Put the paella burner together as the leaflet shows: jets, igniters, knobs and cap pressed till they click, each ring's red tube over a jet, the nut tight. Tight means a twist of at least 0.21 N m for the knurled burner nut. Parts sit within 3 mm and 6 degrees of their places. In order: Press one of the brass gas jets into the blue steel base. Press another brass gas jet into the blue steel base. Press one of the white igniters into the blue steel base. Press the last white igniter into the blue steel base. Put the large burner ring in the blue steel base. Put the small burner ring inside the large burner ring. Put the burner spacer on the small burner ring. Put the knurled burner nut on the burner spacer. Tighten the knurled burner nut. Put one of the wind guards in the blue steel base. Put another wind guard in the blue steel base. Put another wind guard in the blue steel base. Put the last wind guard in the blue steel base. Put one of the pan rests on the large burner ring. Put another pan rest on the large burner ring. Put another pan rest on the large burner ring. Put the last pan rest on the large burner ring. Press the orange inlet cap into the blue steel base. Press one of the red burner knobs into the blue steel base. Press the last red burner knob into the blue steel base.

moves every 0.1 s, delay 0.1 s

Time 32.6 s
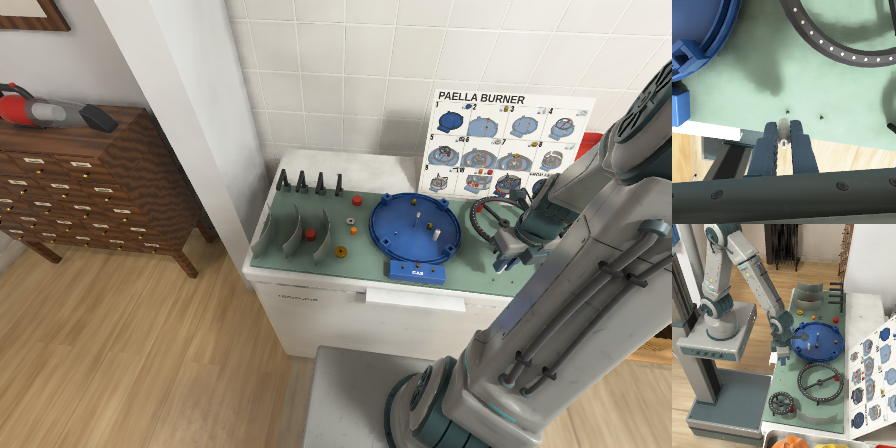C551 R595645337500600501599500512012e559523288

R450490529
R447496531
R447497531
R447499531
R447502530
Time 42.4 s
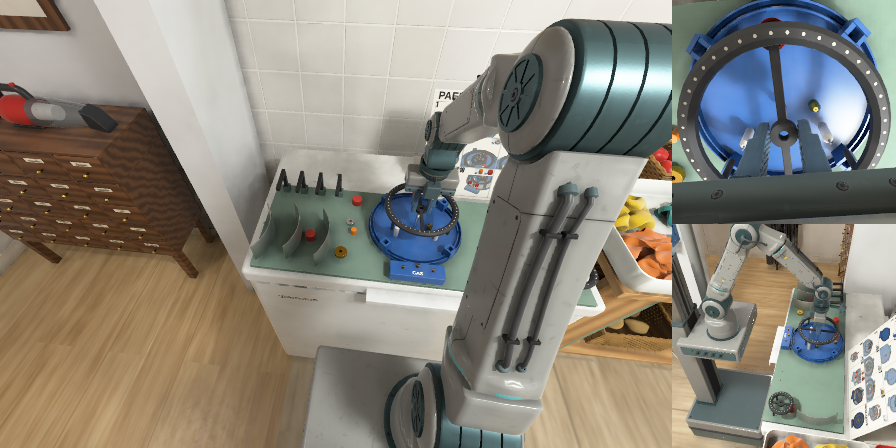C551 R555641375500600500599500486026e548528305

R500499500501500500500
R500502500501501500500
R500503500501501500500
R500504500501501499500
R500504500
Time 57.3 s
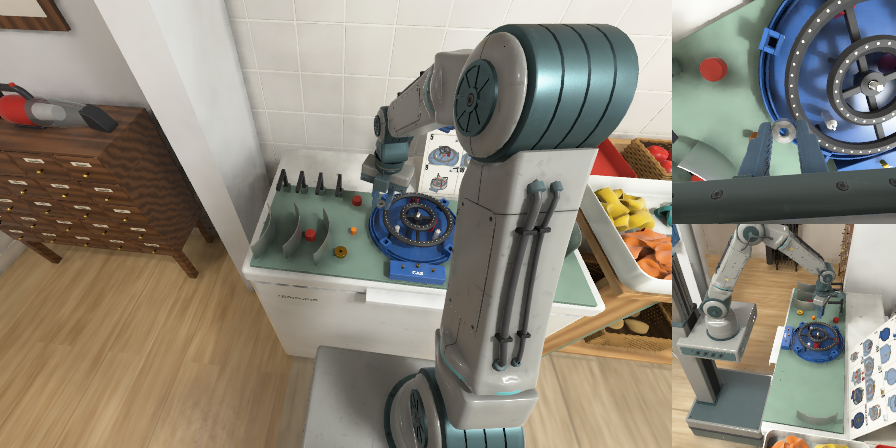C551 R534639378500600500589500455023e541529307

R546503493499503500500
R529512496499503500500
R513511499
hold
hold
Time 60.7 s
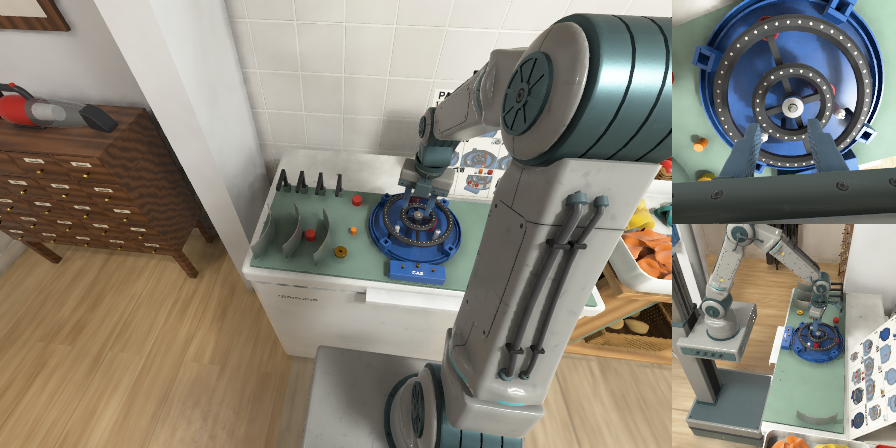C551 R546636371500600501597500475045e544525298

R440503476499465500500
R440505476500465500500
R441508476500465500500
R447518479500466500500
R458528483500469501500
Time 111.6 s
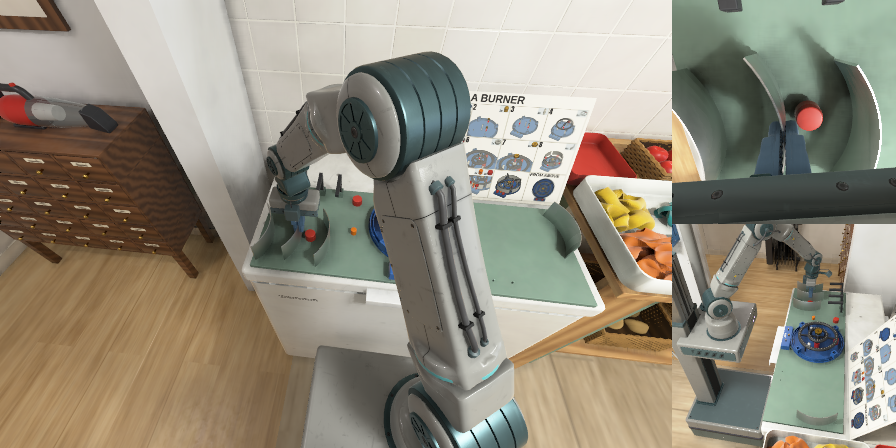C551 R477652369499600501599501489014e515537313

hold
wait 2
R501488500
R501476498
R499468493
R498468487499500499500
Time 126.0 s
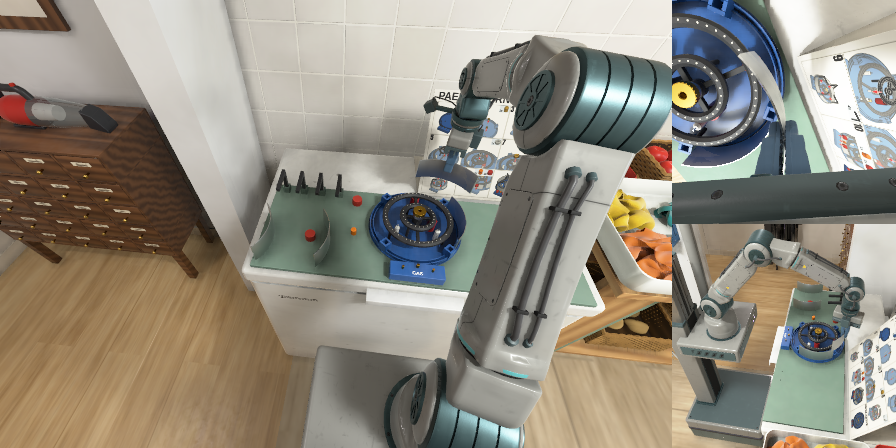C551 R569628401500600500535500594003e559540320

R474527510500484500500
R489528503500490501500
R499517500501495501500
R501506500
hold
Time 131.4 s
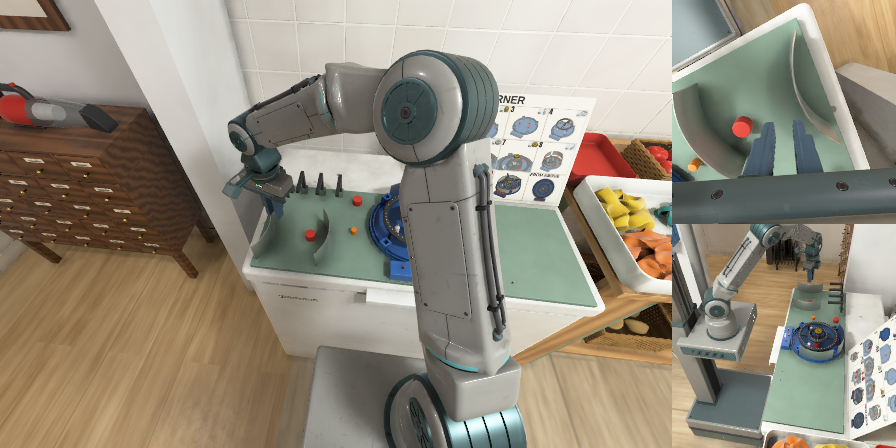C551 R462636368501600501411501545017e525539319

R494500498
hold
hold
hold
R497505494
R494509487500501500500
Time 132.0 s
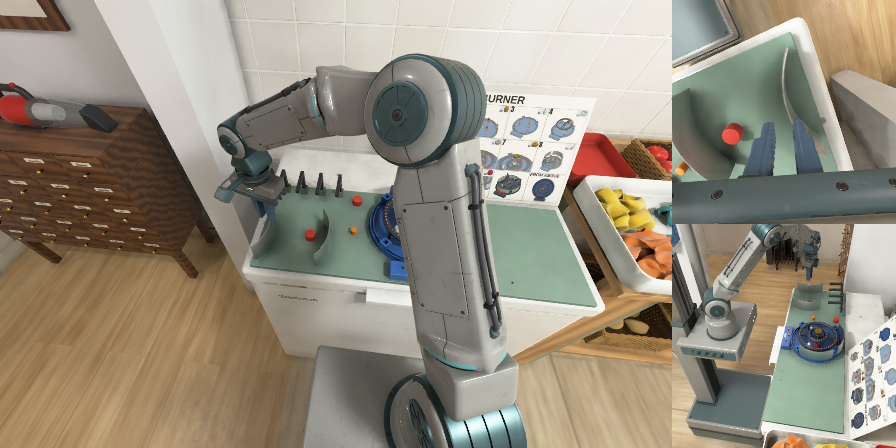C551 R459637367500600501409500542017e522540319

R492511484
R492512485500501500500
R495516491
R499520497
R501522500
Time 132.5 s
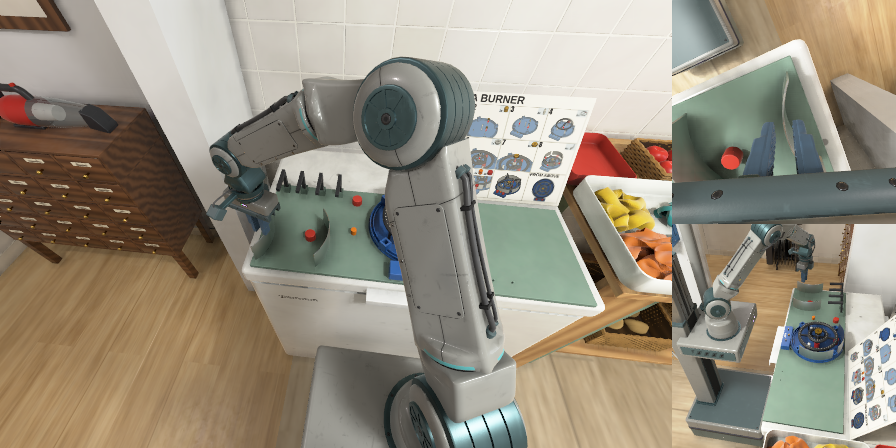C551 R455644360500600501410500543017e519541320

R501521500
R500516500
R500509500
hold
R500501500
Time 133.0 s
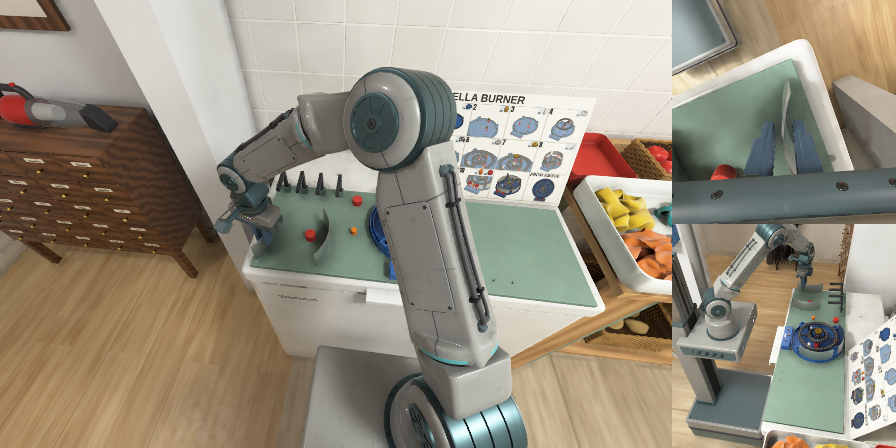C551 R455653360500600500410500543017e518544323

R500500500500500500483
hold
hold
hold
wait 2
R500481500500502500500
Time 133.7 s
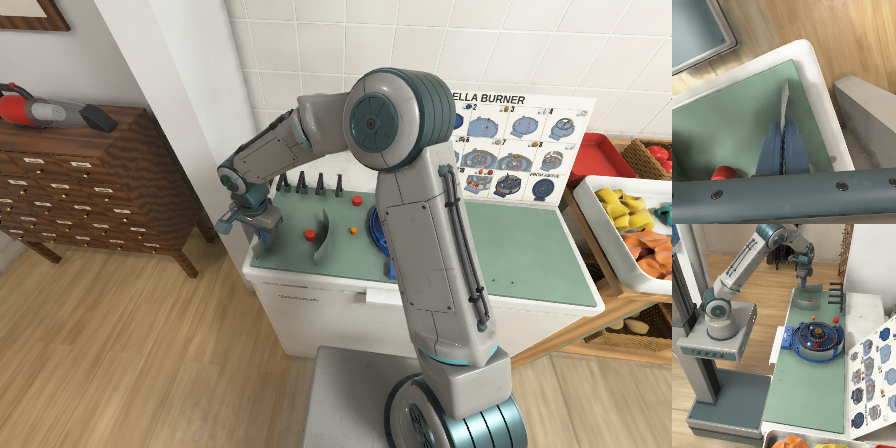C551 R455653360500600500410500543002e518544323

R502464501500506500500
R510460502500519500500
R519467505500532500500
R528475508500537500500
R535481509500538500500
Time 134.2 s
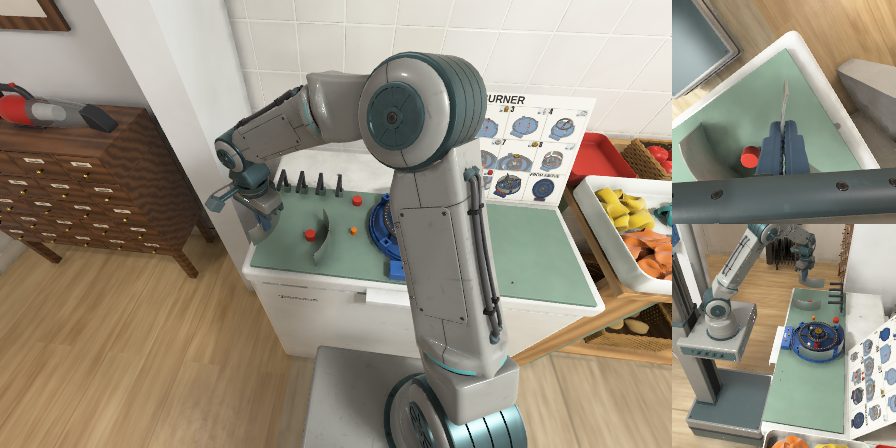C551 R460638361500600501425500566002e522537315

R538486510499539500500
R538488511499539500500
R539489511500538499500
R539489511500538499500
R538490510500539500500
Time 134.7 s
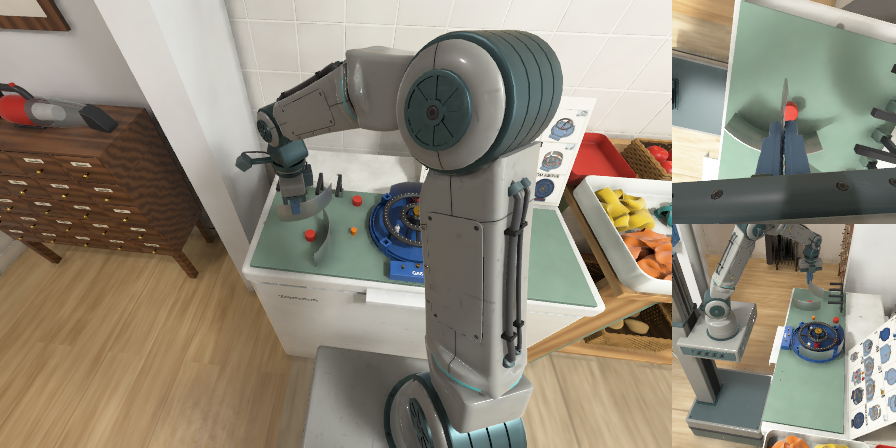C551 R481629367500600500495500600002e530529305

R539491511500539500500
R539493511500538499500
R539495511500538499500
R539497511500539500500
R540498511500538500500
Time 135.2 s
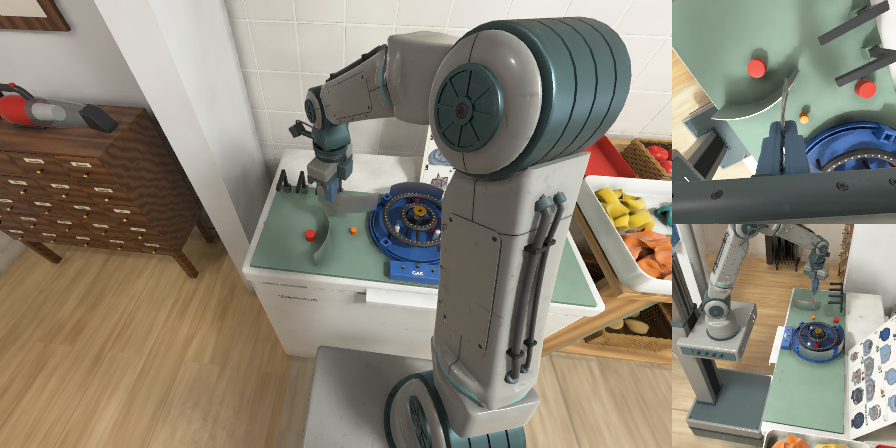C551 R503625373500600500563500577002e534527301

R540502510500538500500
R538506510500538499500
R532516509500538499500
R526525507500537500500
R516530504500532500500
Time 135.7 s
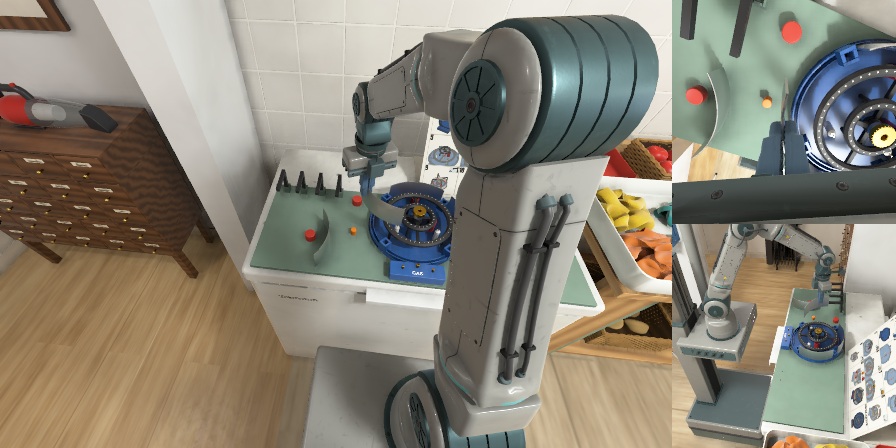C551 R521628378500600500597500523002e536527303

R507529502500524500500
R501518500500513499500
R501506500
hold
hold
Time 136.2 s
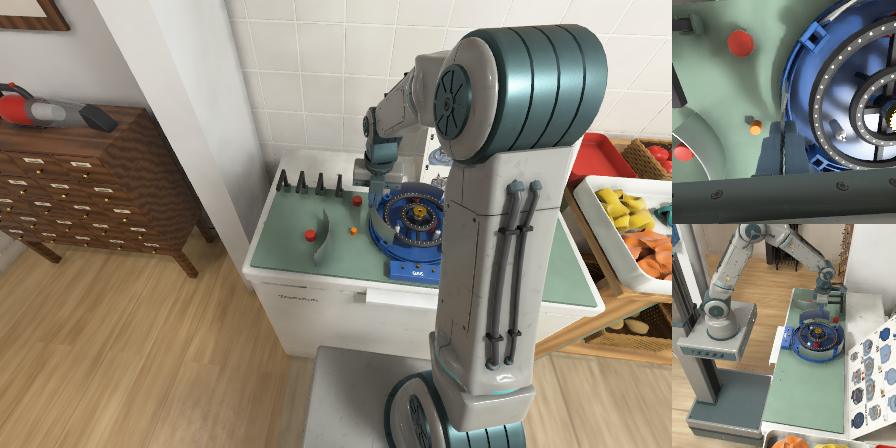C551 R525640379500600499599499486002e535530308

hold
R500502500500501501500
R500504500500502501500
R500505500500502501500
R500505500
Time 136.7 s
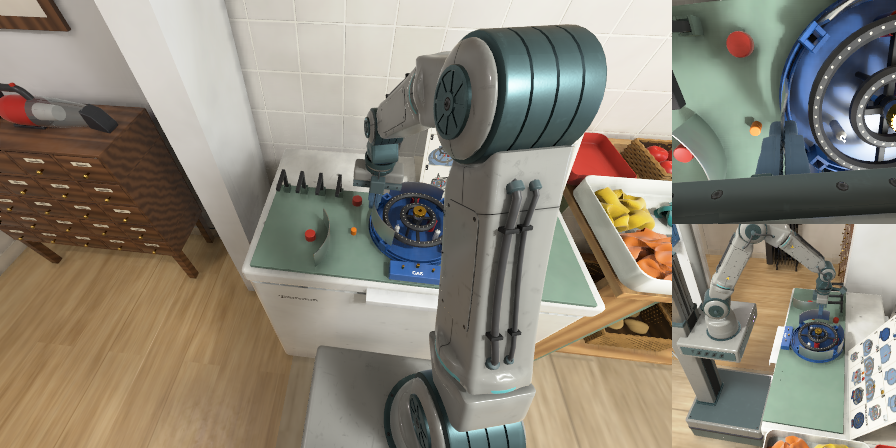C551 R525641379499600499599501484002e535531309

R500506499
R501506500
R502506500
R502507499
R502508499
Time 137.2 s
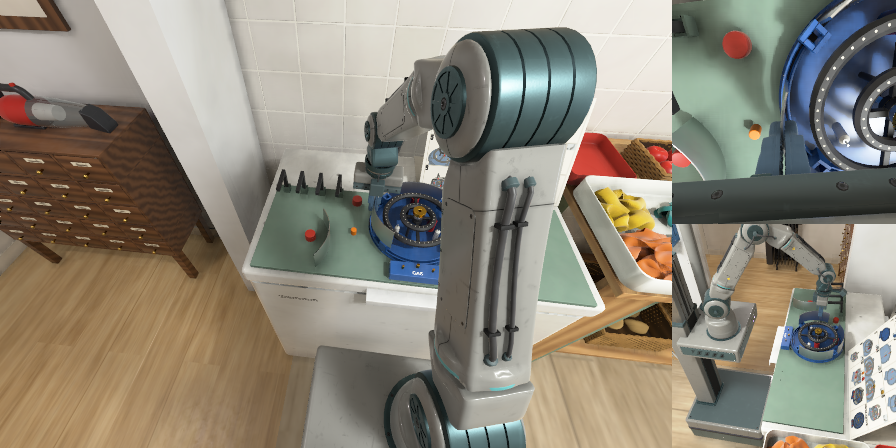C551 R526644379499600499599501484002e536531310

R502508499
R501507500
R501507499
R501509499
R501499500
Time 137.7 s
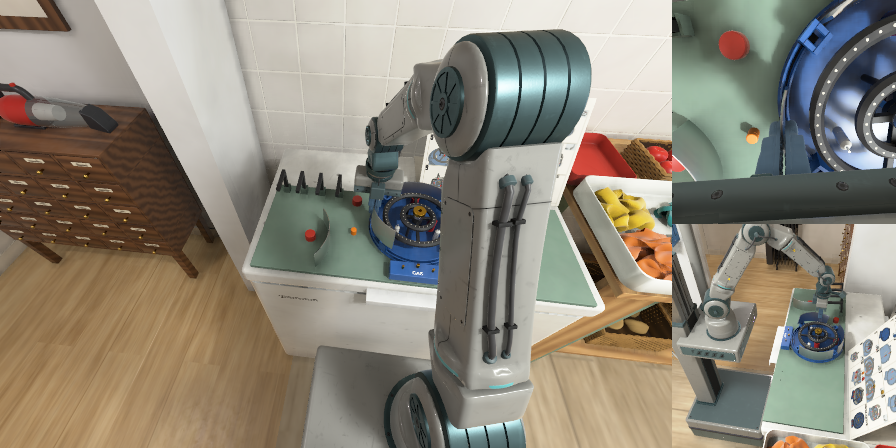C551 R526646379499600499599501484002e536532311

R501497499
R501498499
hold
hold
hold
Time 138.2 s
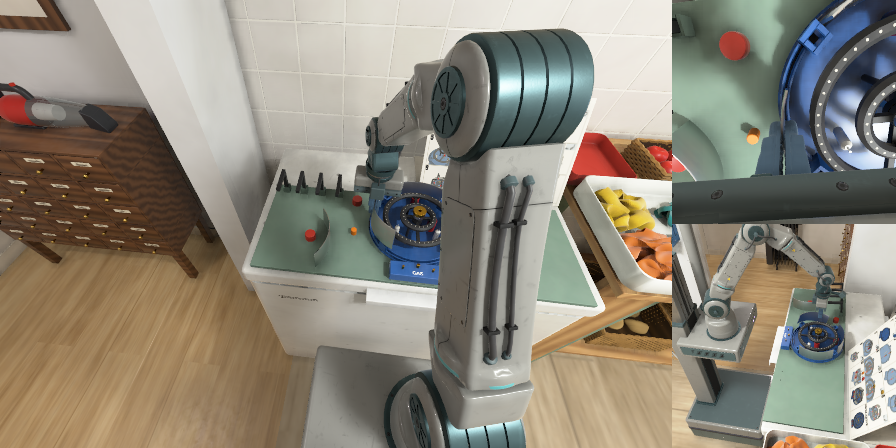C551 R526645379499600500599501484002e536532311

R502481499
R501463499500498499500
R498453499500489500500
R493457498499479500500
R482470496499471500500
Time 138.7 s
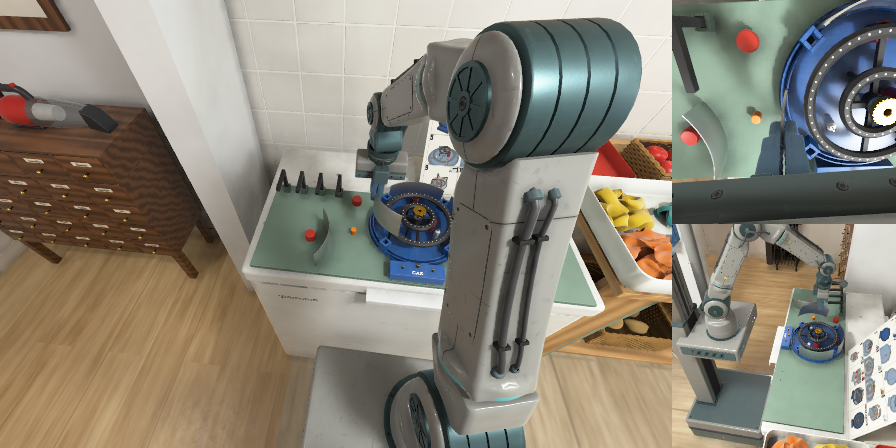C551 R526630379499600500600501495002e537528304

R470484492500465500500
R464494490500463500500
R463499489500463500500
R463501490500463500500
R462501490500463500500
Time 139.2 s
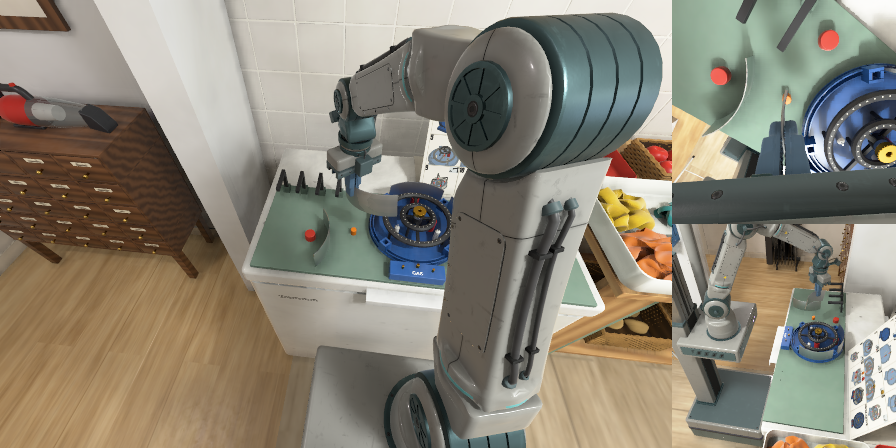C551 R509624374500600499582501558002e535526300

R462501490500463500500
R462501489500463500500
R463501489500463500500
R463503490500463500500
R463506490500462500500
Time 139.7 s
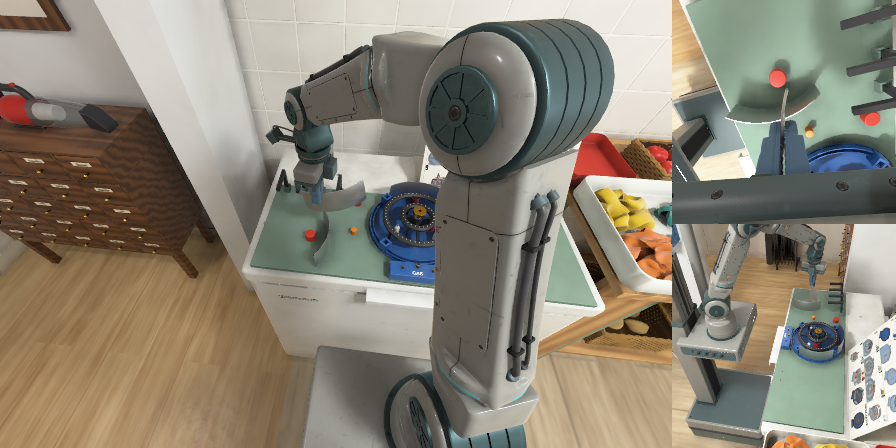C551 R488625369501600499525500597002e531527302

R463509490500462500500
R464511490500463500500
R465513490500463501500
R466515491500463501500
R467517491501463500500
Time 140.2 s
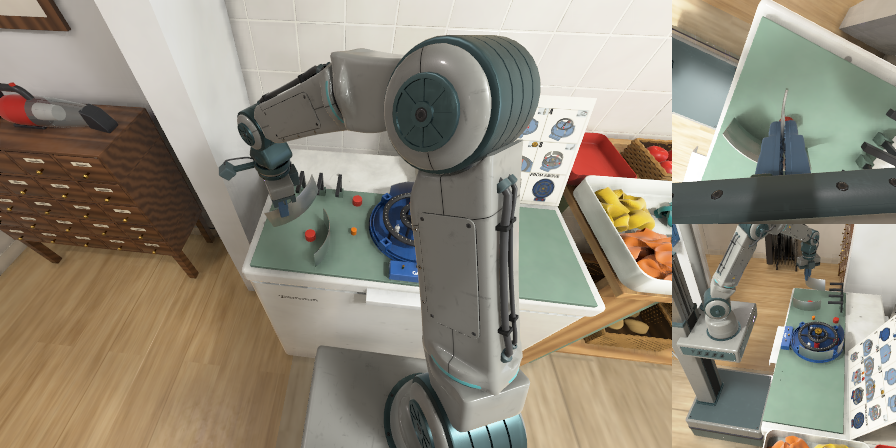C551 R468631363501600500455501589002e526532309

R470522492501463500500
R475527493500465501500
R485529496500474501500
R494528498500484500500
R499517499500492500500
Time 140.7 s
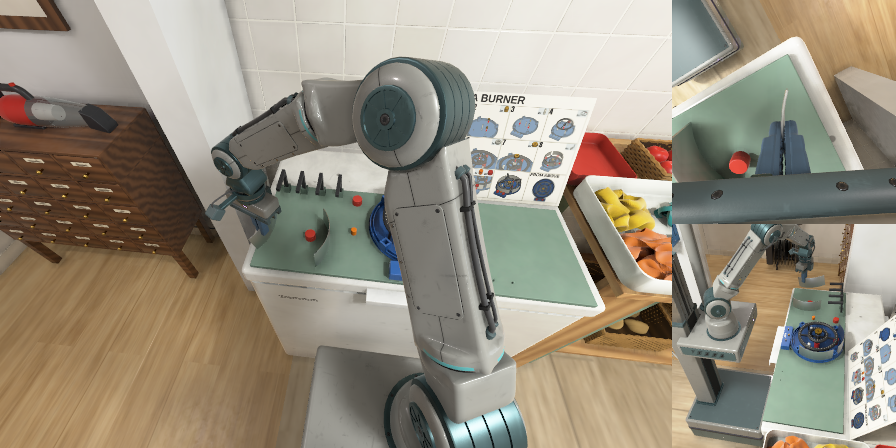C551 R456644360501600501413500549002e520540318

hold
hold
hold
R500500500501500500507
R500502500
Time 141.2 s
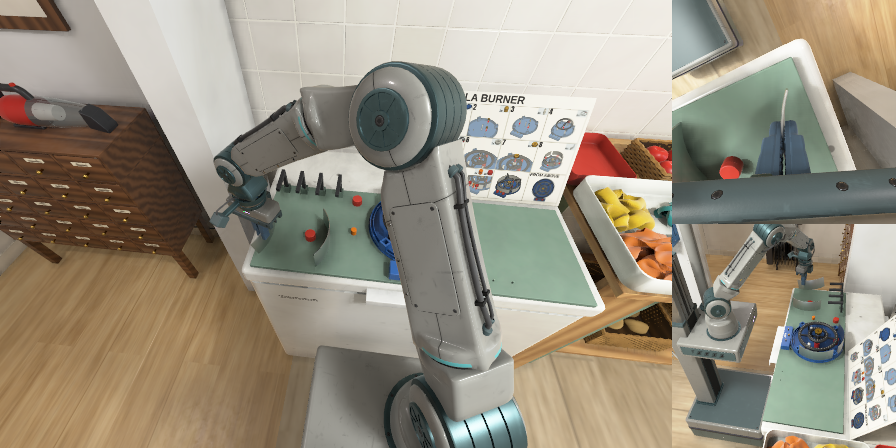C551 R456647360500600501411500545002e519542320

R500504500
R500506500
R500506500
R500505500
R500505500
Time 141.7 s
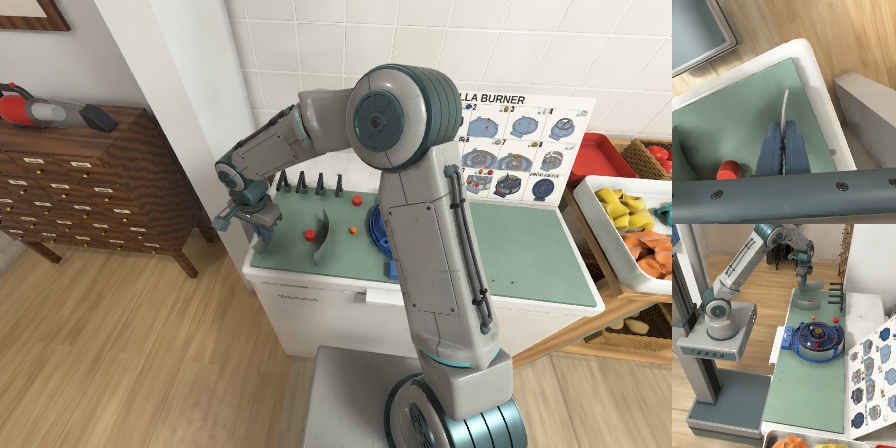C551 R456650360501600501411500545003e518543321

R500505500
R500505500
R499505501
R499505501
R500504500
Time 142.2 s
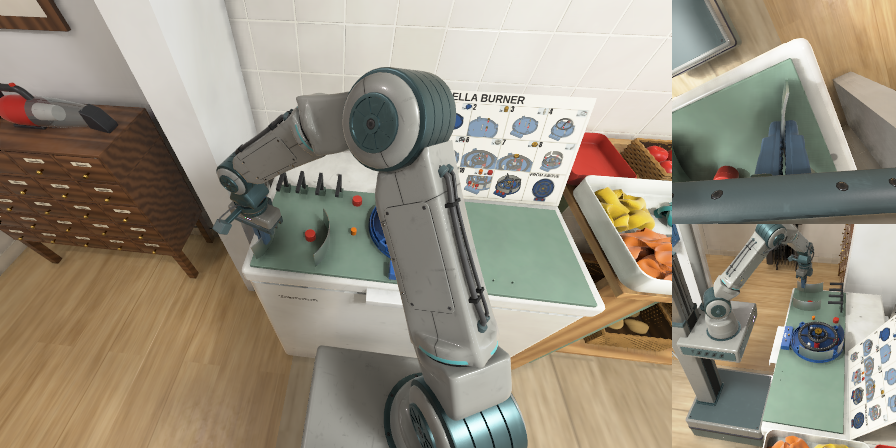C551 R455653360501600501411500545003e517544322

hold
hold
R500500500500500500500
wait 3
R500500500500500500514
hold
hold
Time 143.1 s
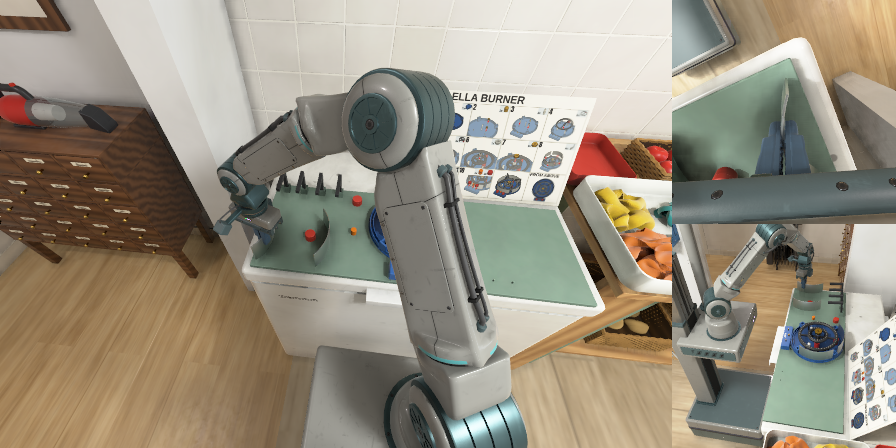C551 R455653361500600502411500545017e517544323

hold
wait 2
R500487500499500499500
R501474500
R504466505500499500500
R506467511500499501500
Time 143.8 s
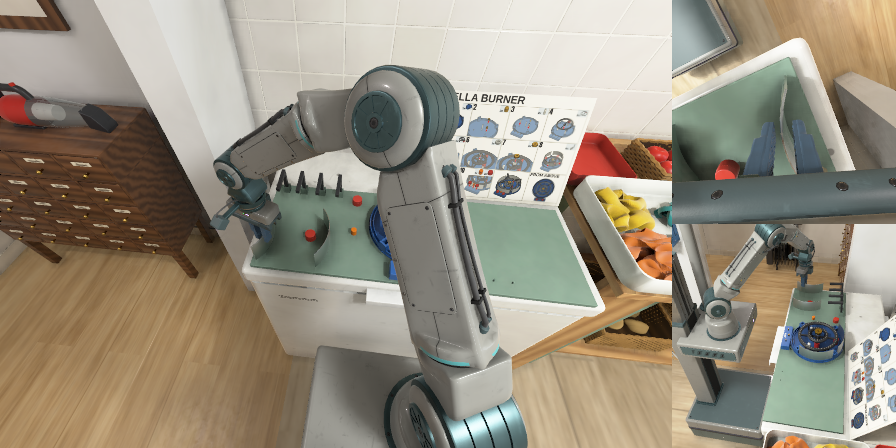C551 R456646361501600501411501545017e520541320

R508475515499499501500
R508486515499499500500
R506494510500499500500
hold
hold
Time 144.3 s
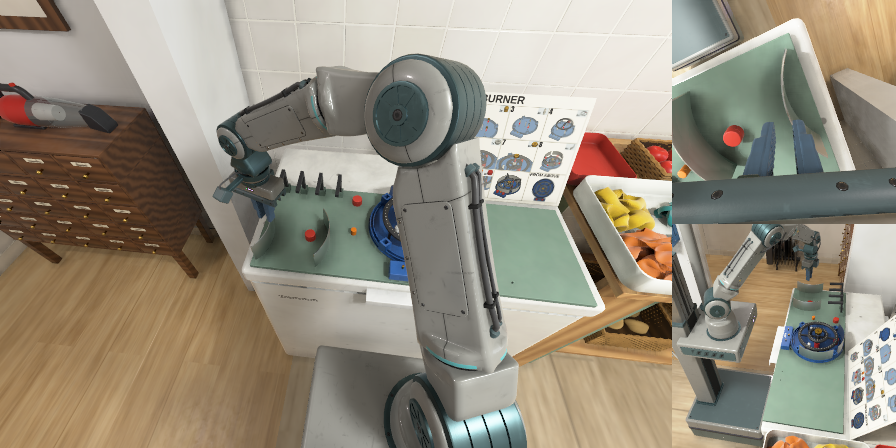C551 R459636367500600500410500544017e523540320

hold
R496505494
R493510487
R492512484500499500500
R493512485
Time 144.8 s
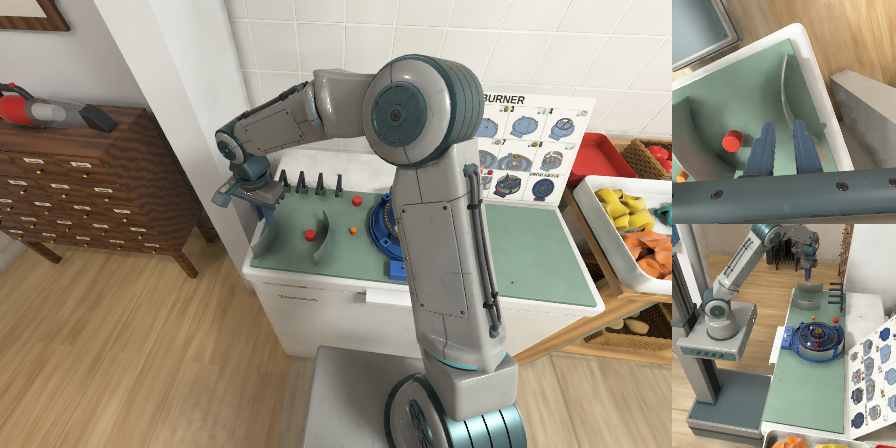C551 R457639364500600501410500543017e522540319

R495515491
R499520496
R500522500
R500521500
R500516499
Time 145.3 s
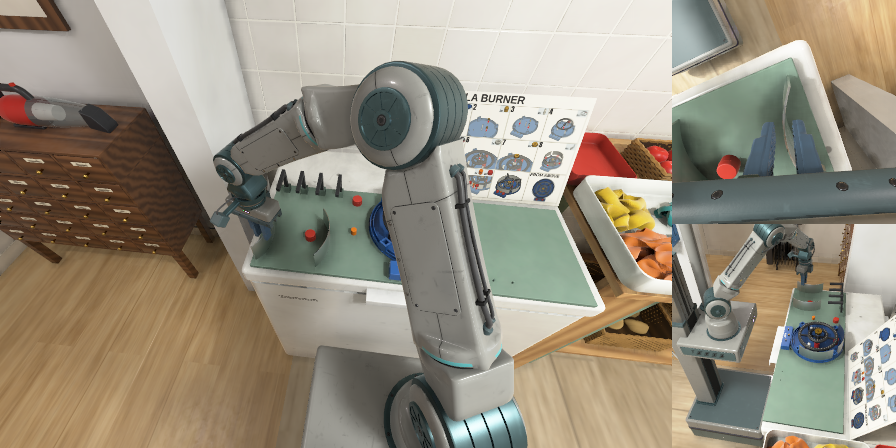C551 R455649360500600501410500543017e518543322

R500509500
R501504500
hold
hold
R500499500500500500483
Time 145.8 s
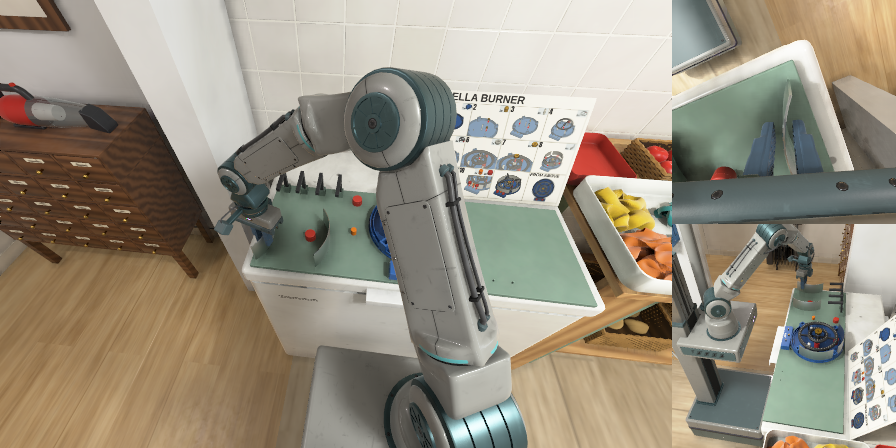C551 R455653360500600501410500543017e518544323

hold
hold
hold
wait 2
R501480500500501500500
R504460500500504500500
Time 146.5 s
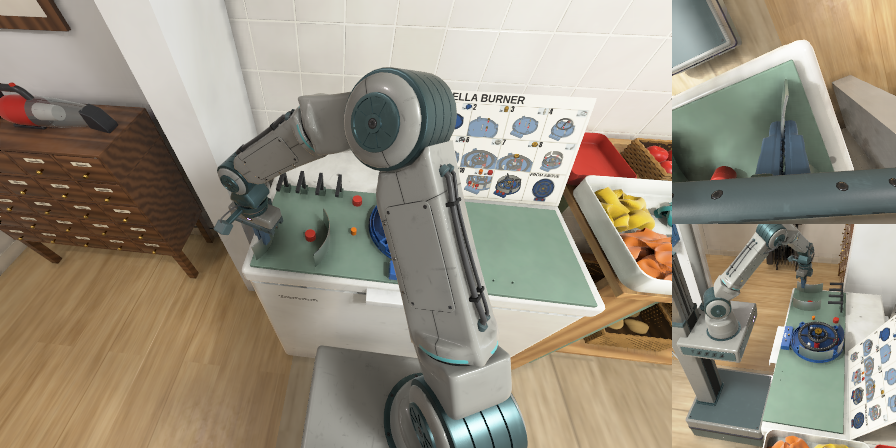C551 R455653360500600501410500543002e518544323

R519452497500511500500
R537458494500518500500
R553471492500522500500
R562485491499523500500
R566495490499523500500
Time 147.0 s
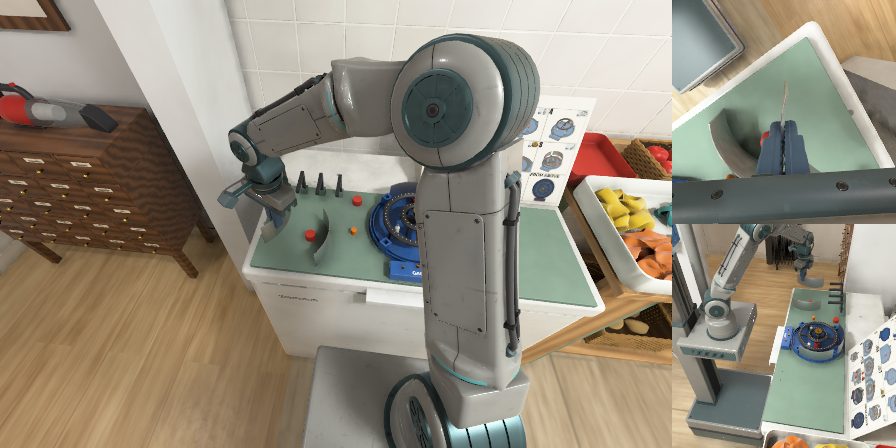C551 R470632358500600501422499563002e529531308

R567499490500523499500
R566499490500522499500
R565499490500522500500
R566500490500523500500
R567500489500523499500
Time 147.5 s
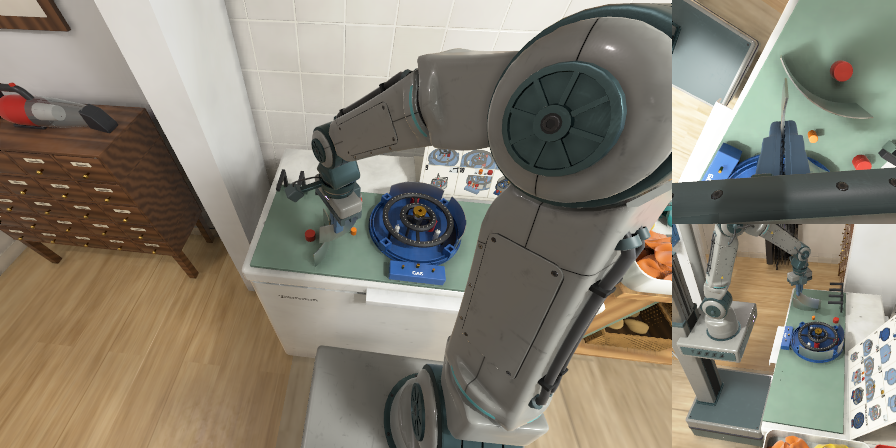C551 R509631352499600501460499591002e541521285

R566500490500522499500
R565501490499522499500
R563504491499522500500
R557509492500520500500
R537518494500516499500
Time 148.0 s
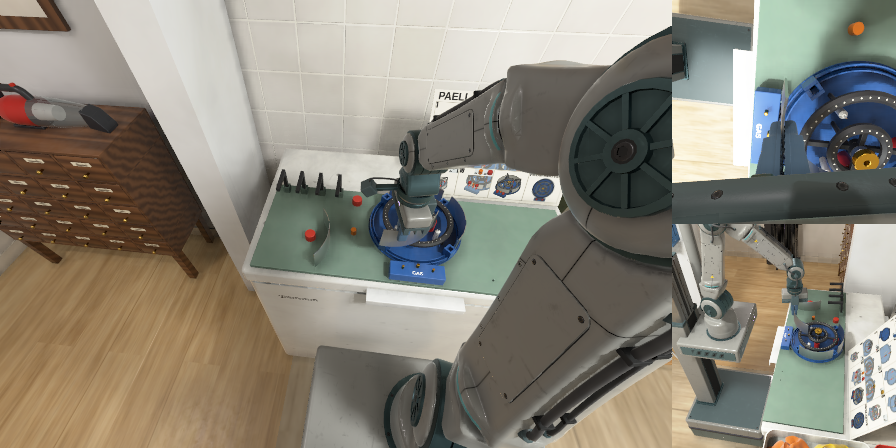C551 R544632346499600500501500600002e545519277

R517525497500511499500
R504518500500505499500
R501506500
R500500499
hold
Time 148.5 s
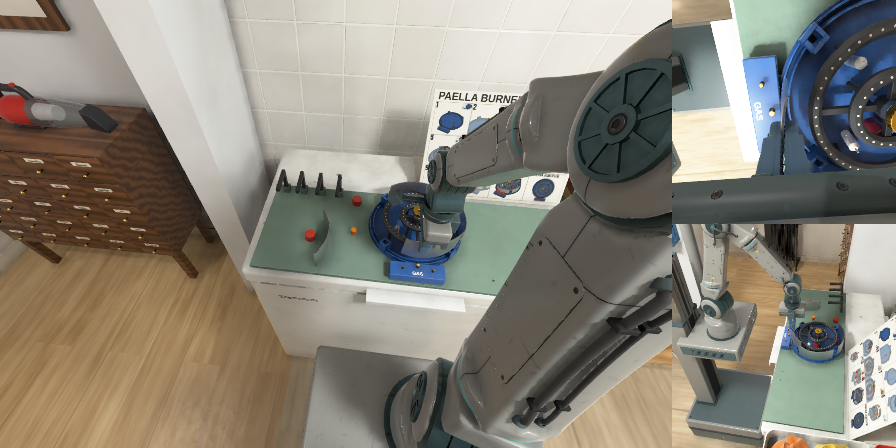C551 R551640345501600500514499599002e547520282

hold
R500502500
R499504500
R500506500
R500506500
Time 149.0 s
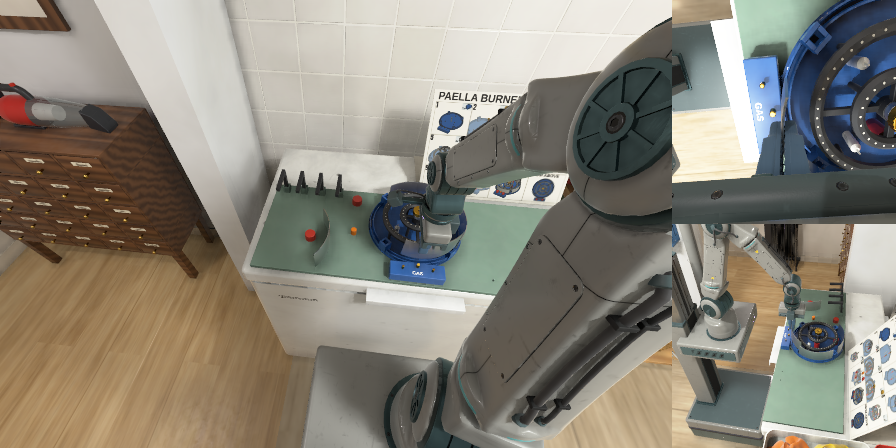C551 R551641345501600501514499599002e547520282

R500507500
R500507501
R500507501
R500507502
R501508502
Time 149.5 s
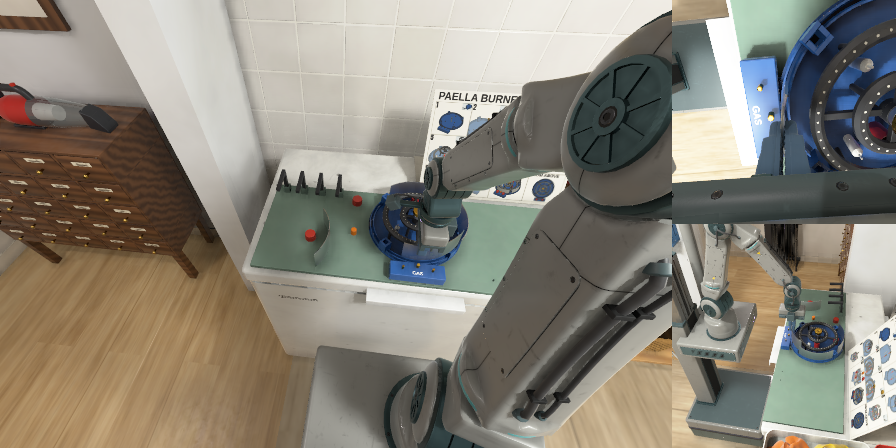C551 R551644346502600501514499599002e548521285

R501508501
R501508500
R500508500
R501509500
R501499501500500500500
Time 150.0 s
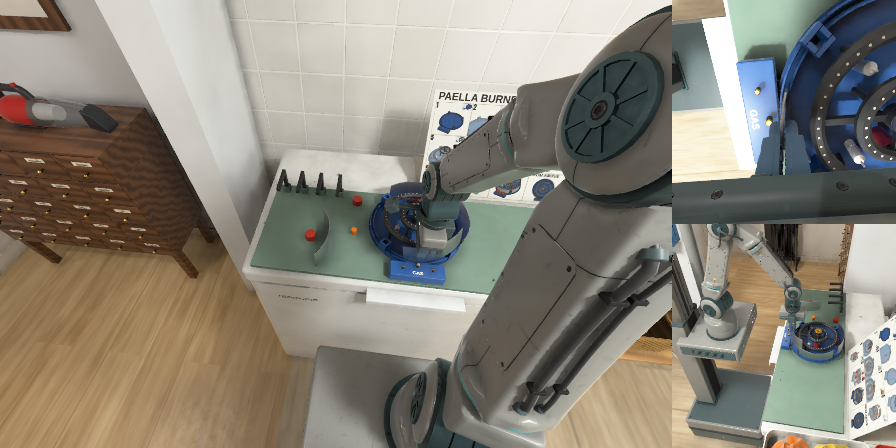C551 R551646346502600501513499599002e549522288

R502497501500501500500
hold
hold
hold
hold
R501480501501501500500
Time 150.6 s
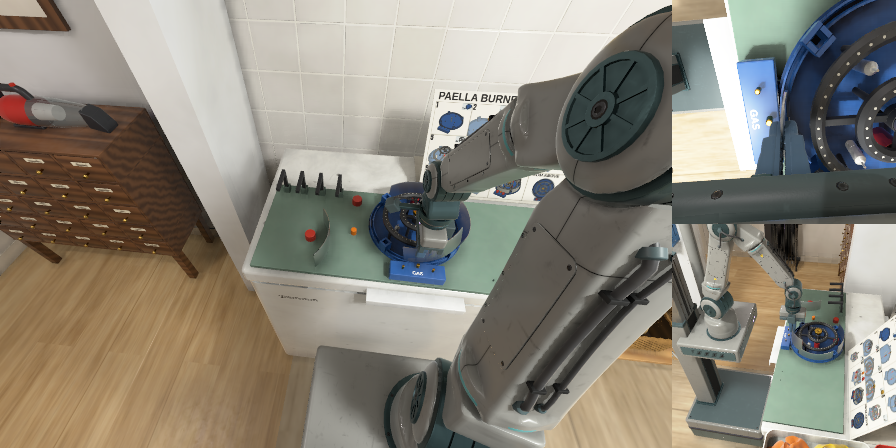C551 R551646346501600500513500599002e549522287

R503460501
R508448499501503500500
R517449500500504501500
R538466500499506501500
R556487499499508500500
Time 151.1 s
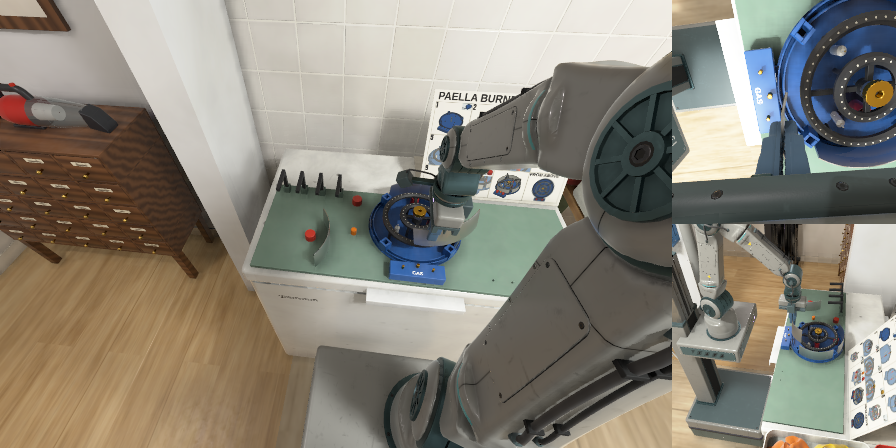C551 R555626346500600501517499599002e544518273

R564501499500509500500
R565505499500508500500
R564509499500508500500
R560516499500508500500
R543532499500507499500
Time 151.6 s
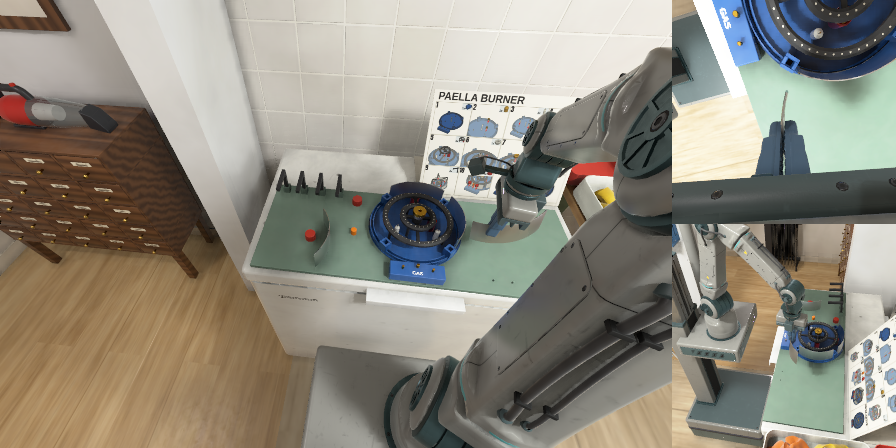C551 R587625345499600501532500595002e552520279

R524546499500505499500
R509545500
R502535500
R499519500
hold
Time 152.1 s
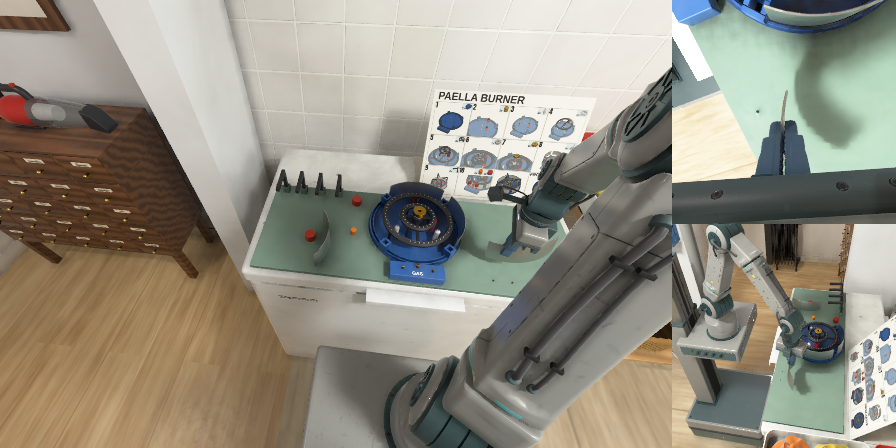C551 R600646345499600500539500592002e565526292

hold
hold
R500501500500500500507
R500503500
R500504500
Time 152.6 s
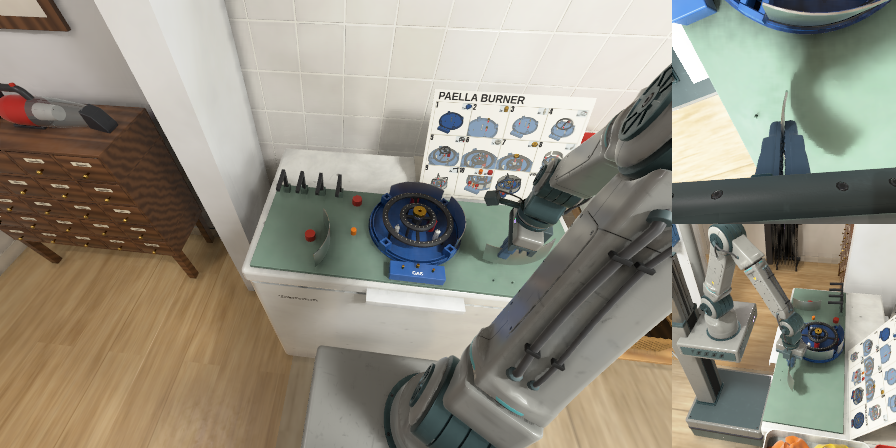C551 R600647345499600501539500592002e565526293

R500505500
R499506500
R499506499
R500505499
R500505500500499499500
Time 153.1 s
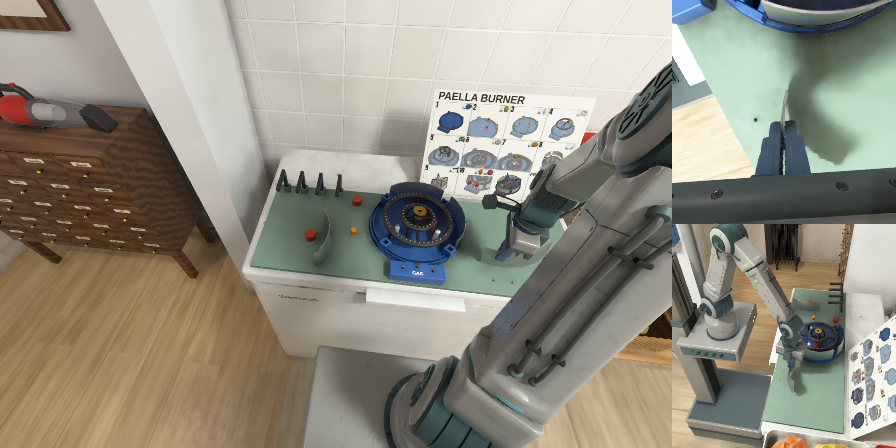C551 R600650344499600501539500592002e566527294

R500505500
R500505500
R500506500
R500506500
R499504500
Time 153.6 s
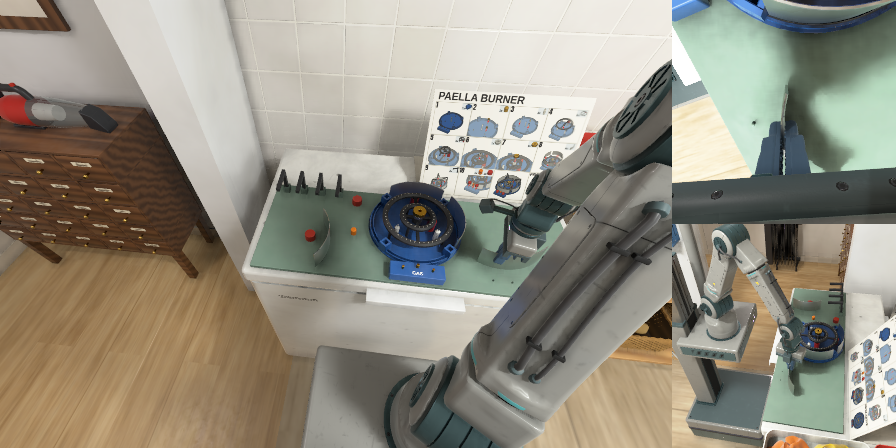C551 R600653345500600501538499593002e567528296

hold
hold
R500501500499500500515
R500501500500500500514
R500501500500500500500
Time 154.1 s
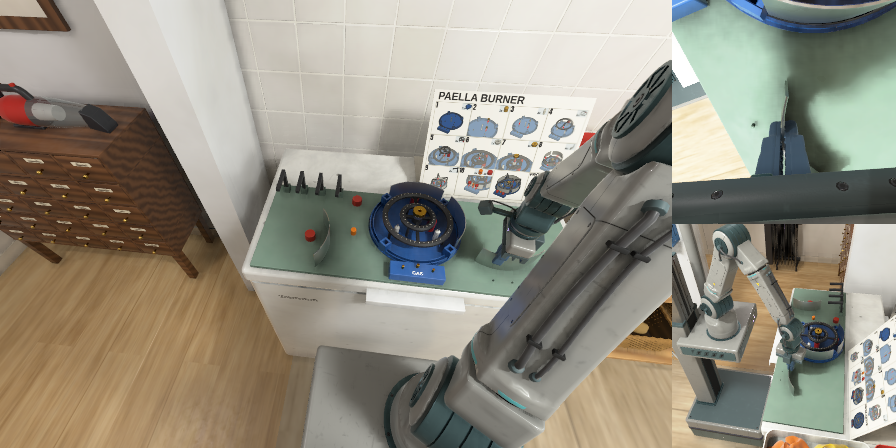C551 R600653345500600500538500593006e568528296

hold
hold
hold
R501480500500498500500
R505462499500494500500
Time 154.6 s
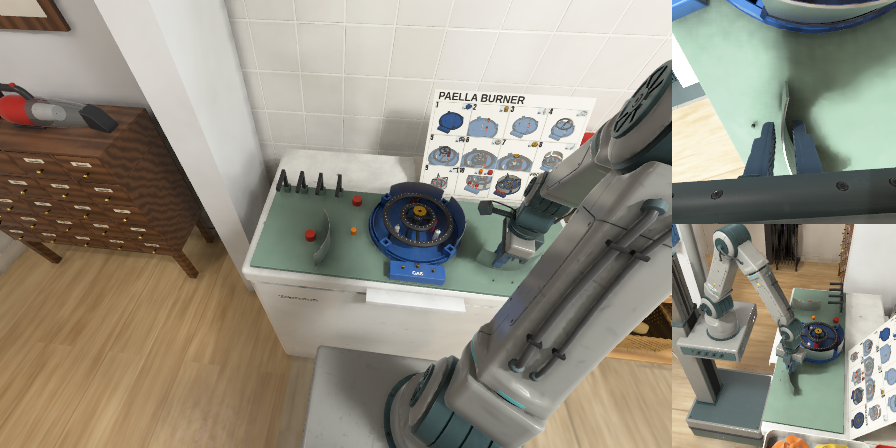C551 R600653344500600500537500593016e568528296

R521461496500486500500
R538471494500479500500
R542483494500480501500
R533492495500485500500
R518497497500492500500
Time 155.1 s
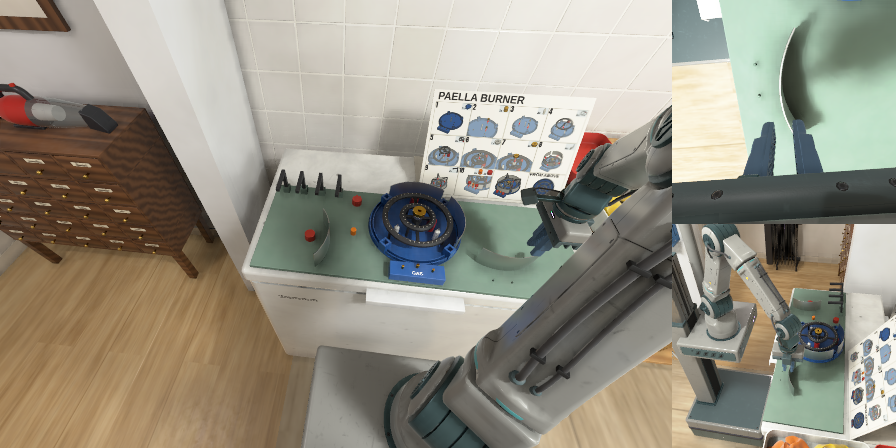C551 R614637342499600501510499600016e568525288

hold
R501500500
hold
R499501501
R491505501
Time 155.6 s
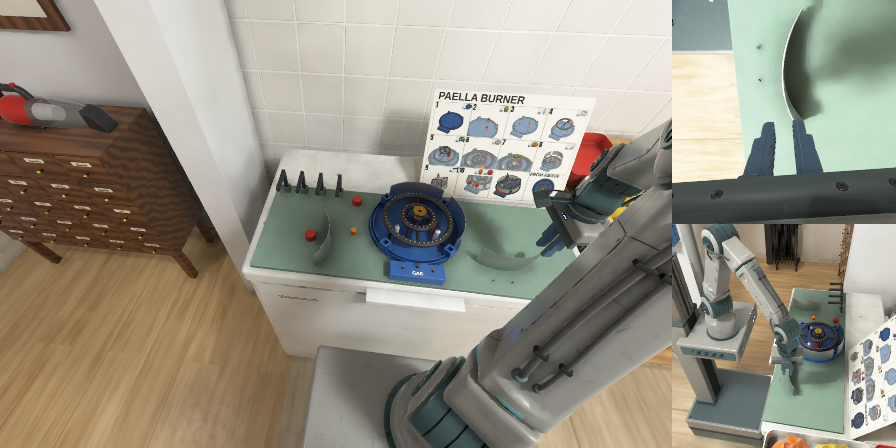C551 R617637342499600501505500600016e570526288

R483509501
R479511502
R481512502
R488516501
R496520501
